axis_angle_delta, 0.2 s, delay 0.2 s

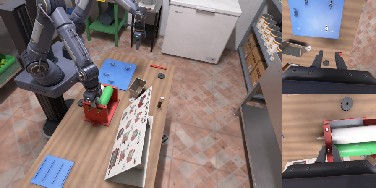R 416 -265 153, 0 0 -100, -4 100 0, 17. L 500 260 214, 0 0 -100, -4 100 0, 36. Base. Camera 766 -819 933, -13 67 -73, 96 27 8

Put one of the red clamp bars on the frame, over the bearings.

right position: 0.0 0.0 -0.9; rotation: -0.40 -0.64 0.65 0.1; gripper: 0.0
left position: 0.0 0.0 0.0
